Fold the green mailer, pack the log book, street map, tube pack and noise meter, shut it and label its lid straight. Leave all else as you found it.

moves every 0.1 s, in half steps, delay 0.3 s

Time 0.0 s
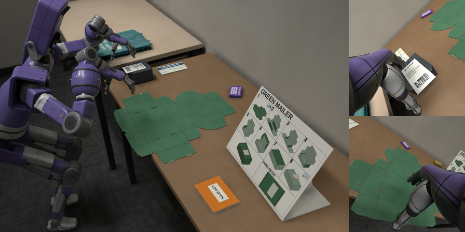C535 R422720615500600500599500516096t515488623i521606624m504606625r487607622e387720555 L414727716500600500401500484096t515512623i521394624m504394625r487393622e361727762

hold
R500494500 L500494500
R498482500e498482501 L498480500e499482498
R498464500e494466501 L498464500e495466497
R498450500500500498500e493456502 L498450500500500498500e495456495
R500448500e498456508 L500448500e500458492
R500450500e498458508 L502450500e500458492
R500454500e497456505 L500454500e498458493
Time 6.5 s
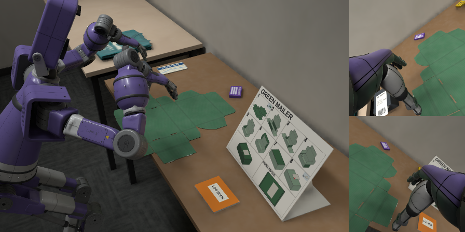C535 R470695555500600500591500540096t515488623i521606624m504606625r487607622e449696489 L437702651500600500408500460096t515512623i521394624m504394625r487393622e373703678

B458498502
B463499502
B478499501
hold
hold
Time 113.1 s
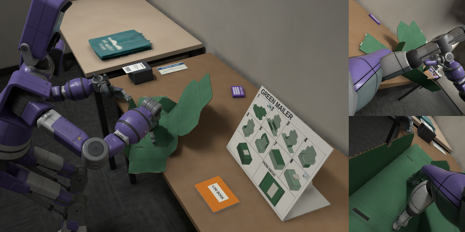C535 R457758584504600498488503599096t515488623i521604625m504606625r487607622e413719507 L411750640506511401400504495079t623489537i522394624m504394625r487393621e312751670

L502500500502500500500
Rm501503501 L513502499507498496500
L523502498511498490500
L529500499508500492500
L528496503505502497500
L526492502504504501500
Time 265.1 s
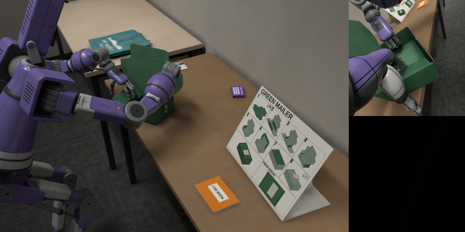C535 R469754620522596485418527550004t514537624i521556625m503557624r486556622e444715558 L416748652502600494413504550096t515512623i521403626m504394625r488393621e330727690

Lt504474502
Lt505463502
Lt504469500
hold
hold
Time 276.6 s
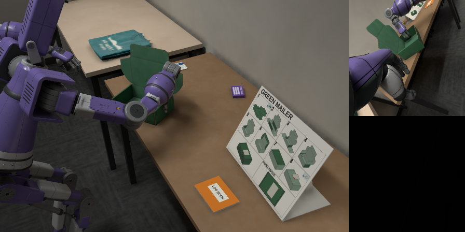C535 R469754620522596485418527550004t513538624i519557625m503558624r487557621e443715558 L352727681519598508408515535043t515482624i521424626m504423625r487423622e254658672

R498500501 B501499500
R493500504 B502498499
R490502506499498498500 B503496498
R486502507 B504495498
R482502508 B505494498
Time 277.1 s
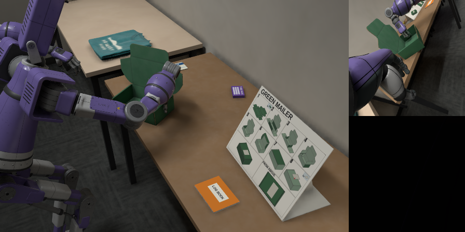C535 R469754620522596484418527550004t513538624i520557625m503558624r487557621e444715558 L352727681519598508407515535043t515482624i521424626m504423625r487423622e254658671

R479502509 B506493497
R477502511t505537480i499479490m501492496r501495498 B507491497
R474502512500498500500 B508490496
R472500512 B509490496
R470500513499498498500i495483492 B510489496
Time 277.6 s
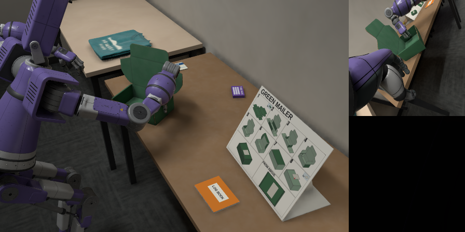C535 R468754620523596484418527550004t513538624i521558625m503558624r487557621e446717557 L357727680519598508408515536043t515482624i521424626m504423625r487423622e258658671

R468500515 B510488496
R465502516498498500500 B510488495
R466502514498498500500t504537480i496481492 B510488495
R463500516 B511487495
R463500518498498500500i498480491 B511487495
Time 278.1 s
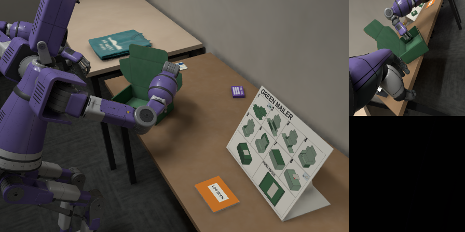C535 R468754620523596485418528550004t515538624i524557625m503558624r487557621e452719554 L365727678519598507408515537043t515482624i521424626m504423625r487423622e267658671

R465502516500498500500i500478490r501496498 B511487495
R465502516 B511487495
R463500516499498498500 B511487495
R466502514 B510488495
R468502513 B510489496
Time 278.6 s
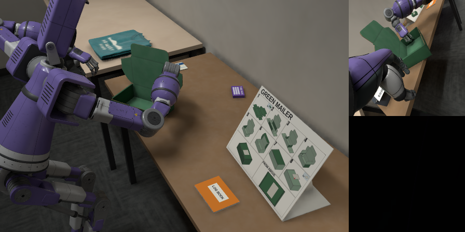C535 R468754620522596484417527550004t515539624i523558625m503558624r487556621e459721553 L375727675519598507409515539043t515482624i521424626m504423625r487423622e277658670

R470500513500498500500 B509489496
R470500513 B509489496
R475502510 B508491496
R477500511499498498500 B507492497
R479500509 B506493497
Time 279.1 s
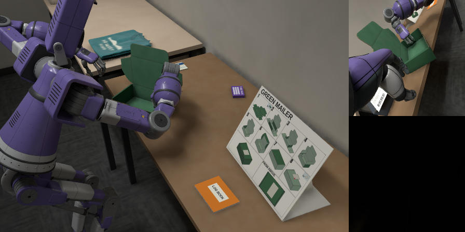C535 R468754620522596485418527550004t515539624i523558625m503558624r488556621e465724551 L386727673519598507410515540043t515482624i521424626m504423625r487423622e287658669

R482500508 B505494498
R486502505 B504495498
R490502506 B503496499
R495500503
R498500501 B501499499
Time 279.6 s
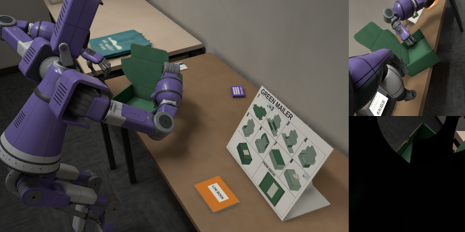C535 R468754620522596484418527550004t515538624i523558625m503558624r488556621e469725551 L392727671519598507410515541043t515482624i521424626m504423625r487423622e293658668

hold
Rt505537480m501491496r500497499
hold
hold
R507500506500502500500
